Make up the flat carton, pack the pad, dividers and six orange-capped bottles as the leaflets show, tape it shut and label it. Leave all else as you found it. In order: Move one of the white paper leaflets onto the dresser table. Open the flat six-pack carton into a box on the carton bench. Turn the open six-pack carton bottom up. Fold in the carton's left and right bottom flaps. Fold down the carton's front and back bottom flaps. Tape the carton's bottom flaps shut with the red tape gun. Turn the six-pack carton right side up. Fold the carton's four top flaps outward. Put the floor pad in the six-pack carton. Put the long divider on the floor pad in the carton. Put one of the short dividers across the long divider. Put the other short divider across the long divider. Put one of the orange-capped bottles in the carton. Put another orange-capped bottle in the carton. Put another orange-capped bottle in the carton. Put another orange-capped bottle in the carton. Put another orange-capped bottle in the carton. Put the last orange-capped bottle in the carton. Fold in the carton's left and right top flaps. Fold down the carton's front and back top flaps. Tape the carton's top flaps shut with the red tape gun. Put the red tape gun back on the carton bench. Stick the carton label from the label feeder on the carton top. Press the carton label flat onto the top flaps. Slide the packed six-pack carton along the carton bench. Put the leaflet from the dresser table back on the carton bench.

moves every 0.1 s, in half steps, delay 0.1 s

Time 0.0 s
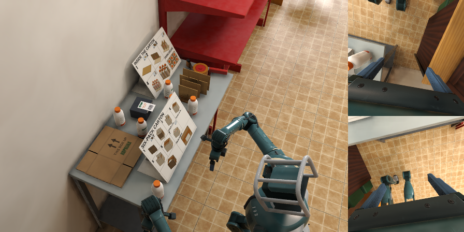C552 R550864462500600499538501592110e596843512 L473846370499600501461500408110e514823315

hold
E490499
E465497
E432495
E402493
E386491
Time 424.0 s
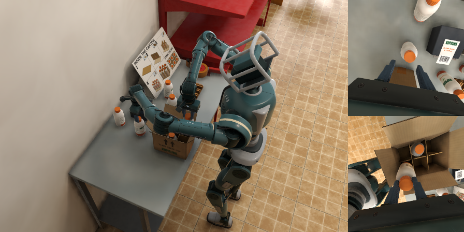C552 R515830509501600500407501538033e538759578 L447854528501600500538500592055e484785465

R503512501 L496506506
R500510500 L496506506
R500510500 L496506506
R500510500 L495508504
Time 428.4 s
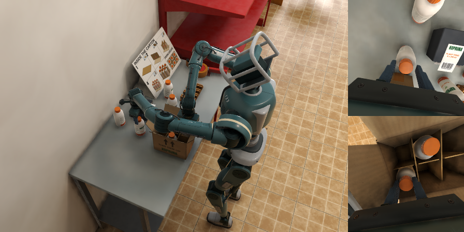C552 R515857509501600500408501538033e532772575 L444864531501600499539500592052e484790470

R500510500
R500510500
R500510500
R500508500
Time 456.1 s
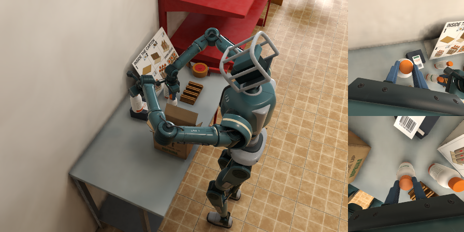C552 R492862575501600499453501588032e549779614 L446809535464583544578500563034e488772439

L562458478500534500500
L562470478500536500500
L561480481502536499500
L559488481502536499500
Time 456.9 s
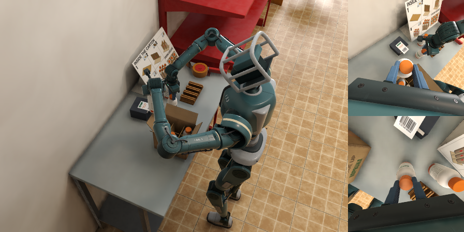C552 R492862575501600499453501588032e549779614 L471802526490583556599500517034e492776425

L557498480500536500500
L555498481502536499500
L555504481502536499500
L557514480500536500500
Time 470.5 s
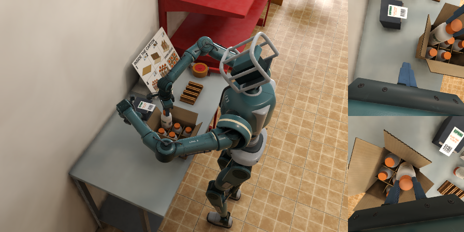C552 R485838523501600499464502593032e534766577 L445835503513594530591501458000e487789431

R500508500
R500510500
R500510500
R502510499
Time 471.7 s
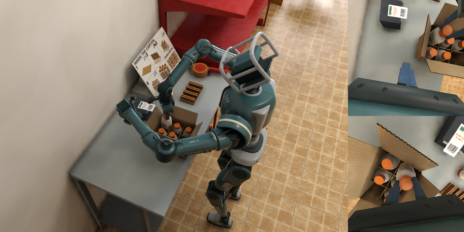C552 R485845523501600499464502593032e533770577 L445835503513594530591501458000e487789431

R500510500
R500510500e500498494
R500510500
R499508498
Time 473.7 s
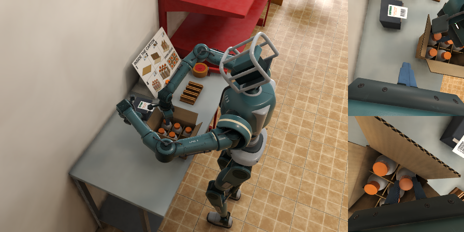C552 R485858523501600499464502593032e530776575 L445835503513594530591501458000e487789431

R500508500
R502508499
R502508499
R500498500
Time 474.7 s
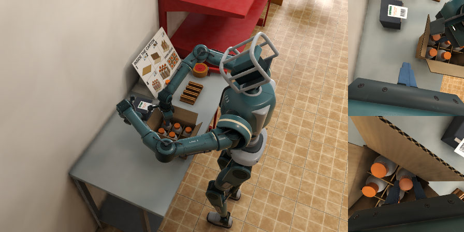C552 R485860523501600499464502593032e530777575 L445835503513594530591501458000e487790431

hold
R500502500500500500506
hold
hold
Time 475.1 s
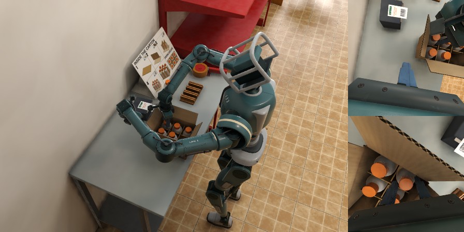C552 R484860523501600499464502593038e530778575 L445835503513594530591501458000e487789431

R502500499
hold
R502496499
R500494500
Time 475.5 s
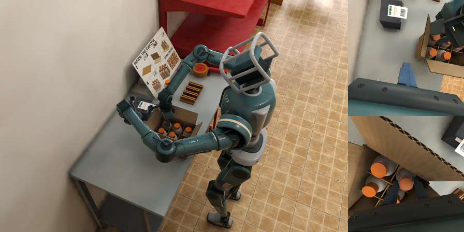C552 R485860523501600499464502593038e530777575 L445835503513594530591501458000e487790431

R502482499
R501468497500500500505
R501450497
R501436497
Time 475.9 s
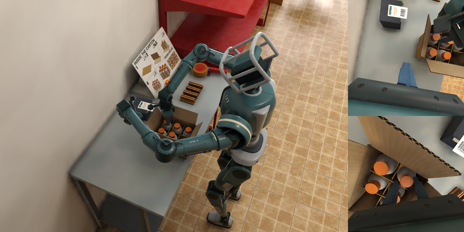C552 R485855522501600499464502593042e531774576 L445835503513594530591501458000e487790431

R500424500e516458502
R502414504
R502424525
R501438549500500500504
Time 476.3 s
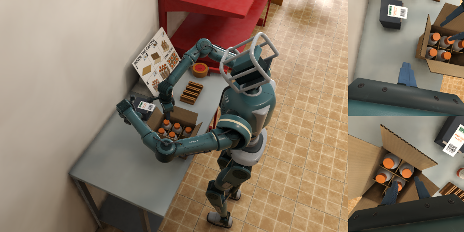C552 R485838523501600499464502593043e535766578 L445835503513594530591501458000e487790431

R500464572
R498484583500498500500e525488554
R499498590
R501502589502498499504
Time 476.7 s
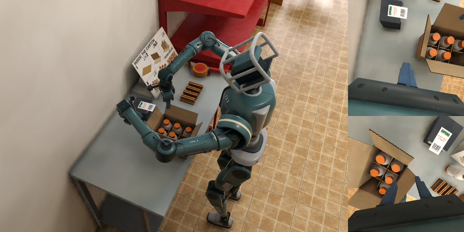C552 R485832538501600499463502593047e540763590 L445835503513594531591501458000e487790431

R502504592502498499500
R502504592e530502555
R503502590500498500500
R500502587
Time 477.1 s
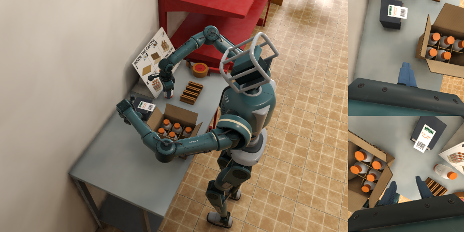C552 R485832557501600499462501593051e546764602 L445835503513594531591501458000e487789431

R500506587
R501508589500500500503e529508538
R504510587
R502508588
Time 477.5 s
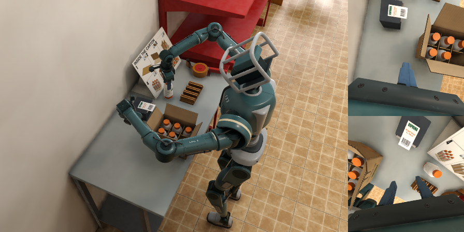C552 R486834576501600499462501592054e552767610 L445835503513594530591501458000e487790431

R501510589
R501512589
R503522584e519514525
R504532576
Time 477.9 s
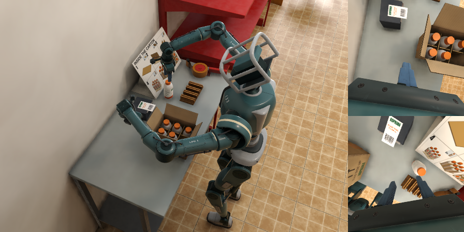C552 R486836595501600499462502592054e557771617 L445835503513594531591501458000e487790431

R504548555503500501504
R501564532
R498562512500500500500
R499548503500500500497
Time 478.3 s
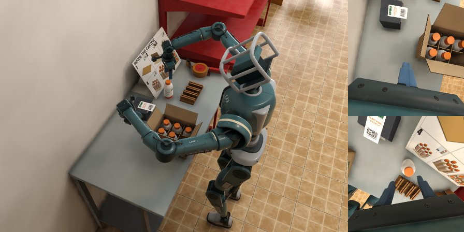C552 R486847605501600500462501592058e557777620 L445835503513594530591501458000e487789431

R500526500
hold
hold
hold
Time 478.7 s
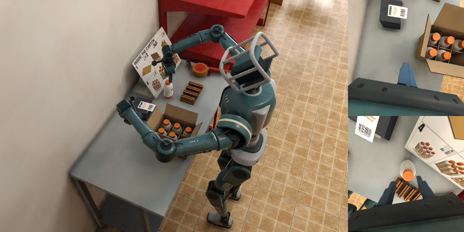C552 R486852605501600500462501592055e557779620 L445835503513594530591501458000e487789431

hold
R499504503
R495510504500500500503
R493516505
R493522505500500500493e491506495
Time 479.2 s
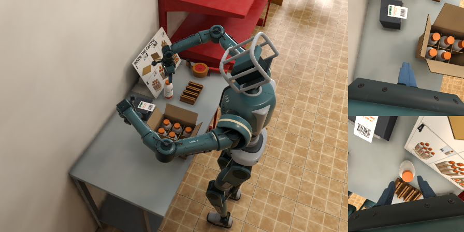C552 R486854605501600500462501592058e556780620 L445835503513594530591501458000e487789431

R496524506
R498524505500500500492
R499526503
R500526500
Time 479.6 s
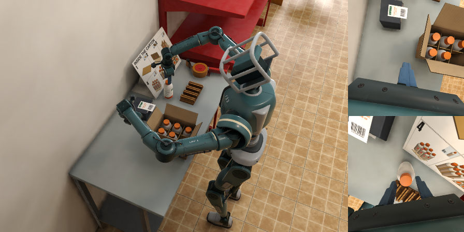C552 R485858606501600500462501592049e555781619 L445835503513594530591501458000e487789431

R500520500
R501512502
R501506502
hold
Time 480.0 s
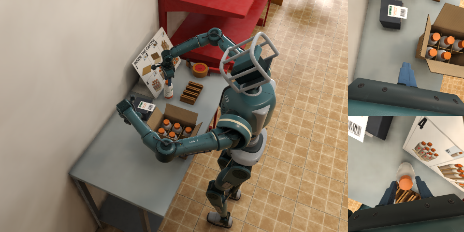C552 R485862607501600500462501592049e555784619 L445835503513594530591501458000e487789431

hold
hold
R500500500500500500497
R502500499500500500483
hold
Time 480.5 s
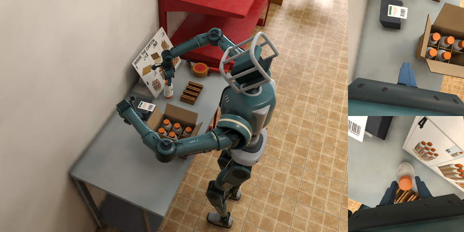C552 R485862606501600500462501592038e555784620 L445835503513594530591501458000e487789431

hold
hold
R500500500500500500490
R500500500500500500478
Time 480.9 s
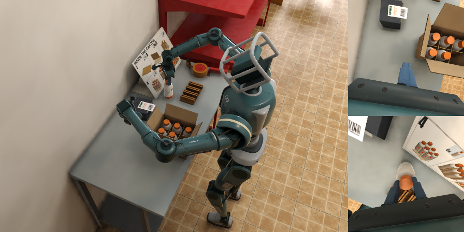C552 R485862606501600500462501592032e555784620 L445835503513594530591501458000e487789431

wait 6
R499484498
R501464497
R500440496
R504426494e512460497
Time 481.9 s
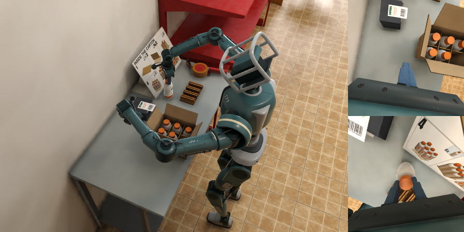C552 R485858606501600499462501592032e556781620 L445835504513594530591501458000e487789431

R505416485
R508416473
R513420460
R518424451e514456492
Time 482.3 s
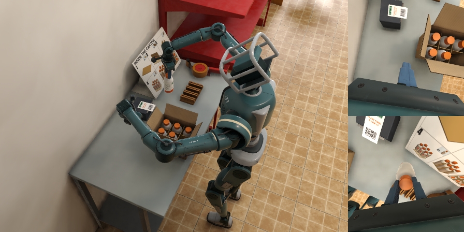C552 R487841602501600500462501592032e559772619 L445835503513594530591501458000e487790431

R523432442
R526440433
R525446431
R523444432
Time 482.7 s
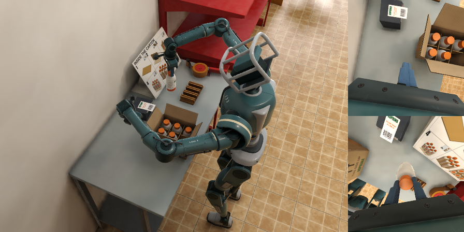C552 R492827589500600500462500592032e561764617 L445835503513594530591501458000e487790431

R525444431e504460479
R525444431
R524444429
R525446431
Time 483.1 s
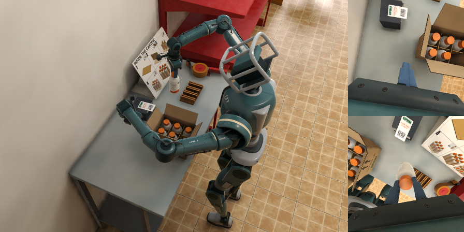C552 R497815575501600500462500592032e562756612 L445835503513594530591501458000e487789431

R524448429
R523452427e496466465
R520460420
R518470414
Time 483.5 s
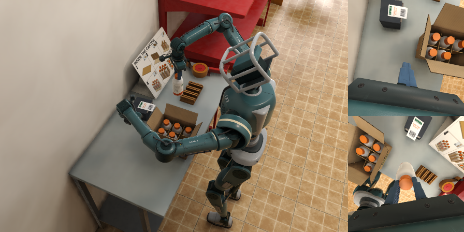C552 R502805559501600500462500592032e560750605 L445835503513594530591501458000e487790431

R515480411e481476449
R513488408
R513494408500502500500
R514496409e480482443
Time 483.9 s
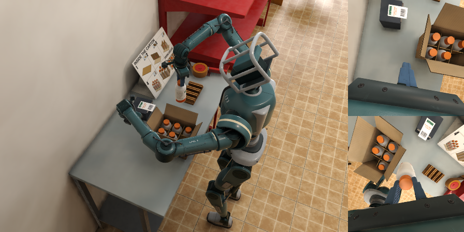C552 R506802540501600500462500592032e556745594 L445835503513594530591501458000e487790431

R514498409
R512500410
R506508411498502501500e476494434
R501516410
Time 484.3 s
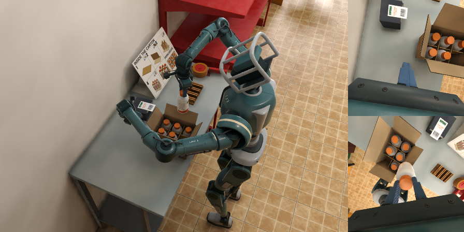C552 R508802521501600500463500593032e551743580 L445835503513594530591501458000e487789431

R498526414
R497536416500502500500e474514428
R494546424
R495556432
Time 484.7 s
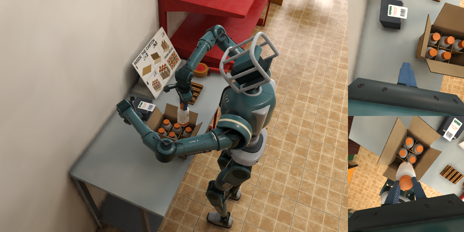C552 R508807505501600500464501593032e547745569 L445835503513594530591501458000e487789431

R496564454e478524459
R497564477
R500558494
R499544498
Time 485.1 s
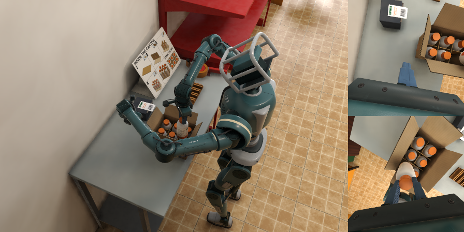C552 R507822494500600500464501593032e541751559 L445835503513594530591501458000e487789431

R500522500
hold
hold
R500498500
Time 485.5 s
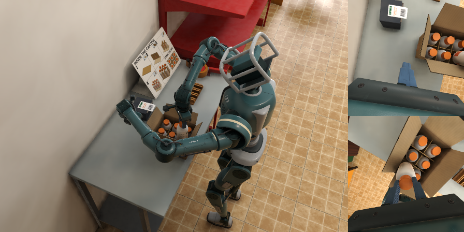C552 R507826494500600500464501593032e540752559 L445835503513594530591501458000e487789431

hold
R502502499
R506506498
R507508495
R505508496
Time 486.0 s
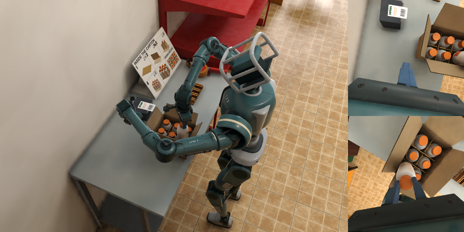C552 R508828494500600499464501593032e540753558 L445835503513594530591501458000e487789431

R504508498
R502510499e500498496
R500510500
R500508500
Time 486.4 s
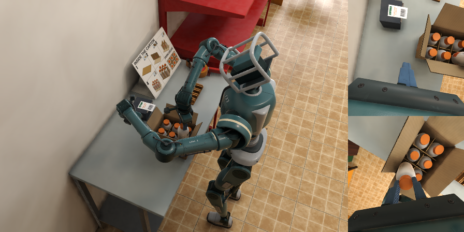C552 R508830494500600499464501593032e540753558 L445835503513594530591501458000e487789431

R501510502
R500510500
R500510500
R500510500
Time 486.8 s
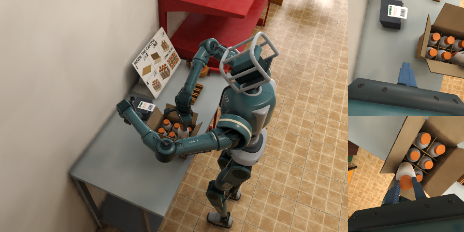C552 R508833494500600500464501593032e539754558 L445835503513594530591501458000e487789431

R500510500
R500510500
R502510499
R502510499
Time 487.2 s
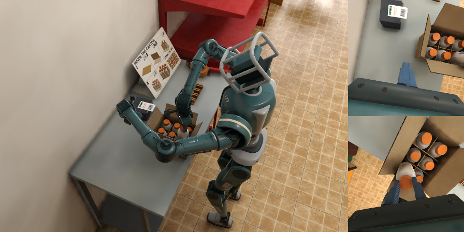C552 R508835494500600499464501593032e538755557 L445835503513594530591501458000e487789431

R502510499
R500510500
R500510500e493514503
R500510500
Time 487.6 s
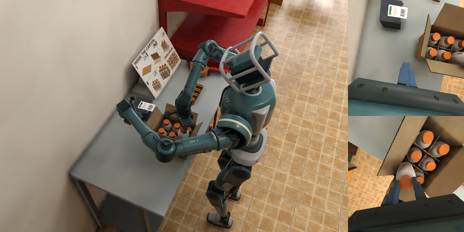C552 R508838494500600500464500593032e537757557 L445835503513594530591501458000e487789431

R500510500
R500508500e493512503
R500508500
R500508500
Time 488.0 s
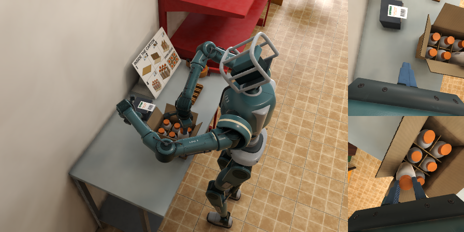C552 R508840493500600500464501593032e536759558 L445835503513594530591501458000e487790431

R500510500
R500510500
R500510500
R500510500
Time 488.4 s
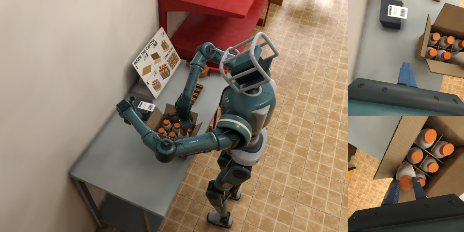C552 R508842493500600499464501593032e535760558 L445835503513594530591501458000e487790431

R500510500
R500510500
R500510500
R502510499
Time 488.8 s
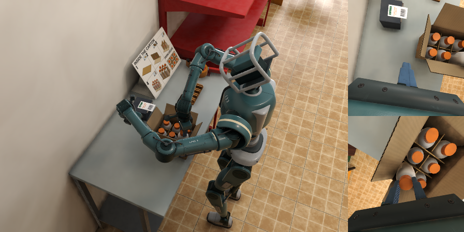C552 R508845493500600500464501593032e535762557 L445835503513594530591501458000e487790431

R502510499
R500510500e493514505
R500510500
R500510500
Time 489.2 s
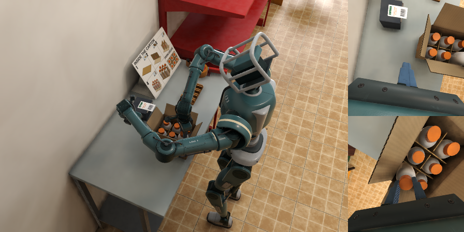C552 R508847493500600500464501593032e534764558 L445835503513594530591501458000e487790431

R500510500
R500510500
R500510500e493514505
R500510500
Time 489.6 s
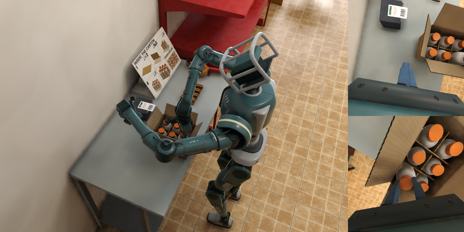C552 R508850493500600500464501593032e533766558 L445835503513594530591501458000e487790431

R500508500e493516505
R500510500
R500510500e492518506
R500510500
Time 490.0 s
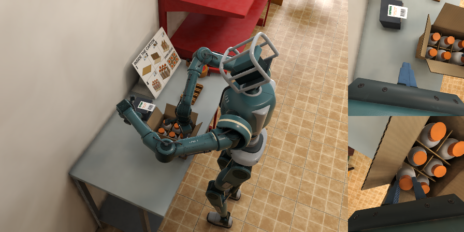C552 R508852493500600500464501593032e531769559 L445835503513594531591501458000e487789431

R500510500
R500510500
R500510500
R500510500e495516504
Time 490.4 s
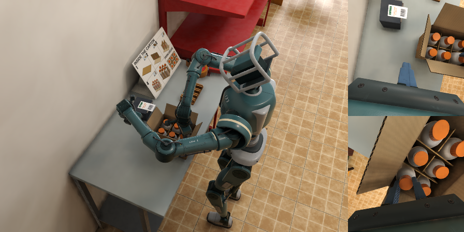C552 R508855493500600500464501593032e531771559 L445835503513594530591501458000e487789431

R500510500
R500510500e494518507
R500510500
R500510500
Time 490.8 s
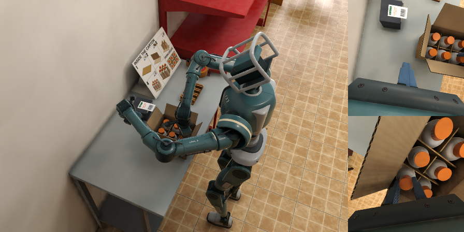C552 R508857493500600500464501593032e529775560 L445835503513594531591501458000e487789431

R500510500
R500510500
R500510500
R500506500
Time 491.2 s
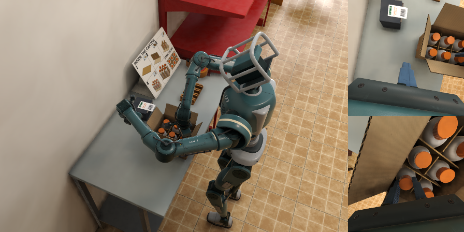C552 R508860493500600500464501593032e529776559 L445835503513594530591501458000e487789431

R500498500
hold
hold
hold
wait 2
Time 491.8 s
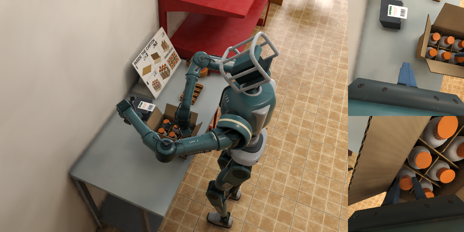C552 R508860493500600500464501593032e529776559 L445835503513594530591501458000e487789431

R500502500500502500514 L503500503
R501504502500502500506 L506500508
R501504502500500500500 L510500513
L511498515
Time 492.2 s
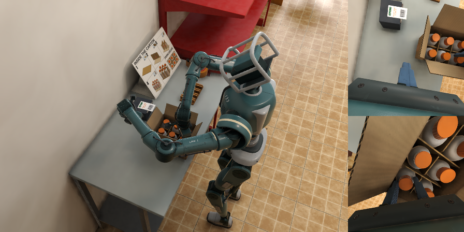C552 R508860494500600499465501594038e529776559 L446835505513594530591501458000e487789431

R500496500 L512498519
R501490502 L513498521
R501478502 L516500522
R499464503500500500504 L514500522
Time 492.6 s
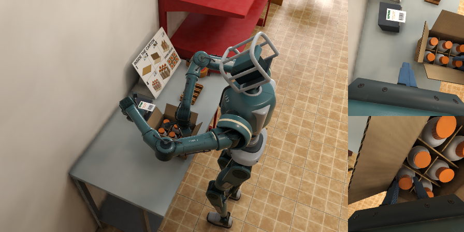C552 R508858494500600499465501594038e529775560 L449835509513594530591501458000e486789433

R500446504500496500500 L514500522
R500430506500492500508 L516500522
R504418509500488500500e515458520 L516500522
R508418509497486499509 L514500522
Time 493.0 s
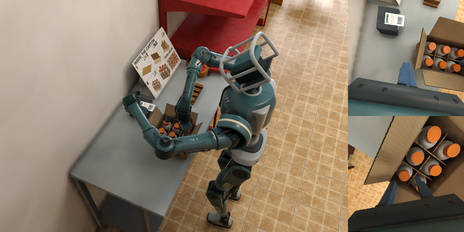C552 R508844495500600499460501592049e531769564 L452835514513594530591501458000e486789435

R515438509496478502500 L515500520
R520462511497470503508 L515500520
R523480512497466503500 L515502520
R523488514495464504508 L515504520
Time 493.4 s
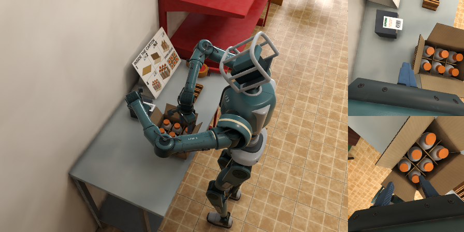C552 R512834497499600497445502584066e533765568 L454835517513594530591501458000e485789436

R523496514495464504500e509496531 L512508519
R523498514495466504509 L511514515
R523498514495466504500 L509518511
R524500511495466504508 L508520508
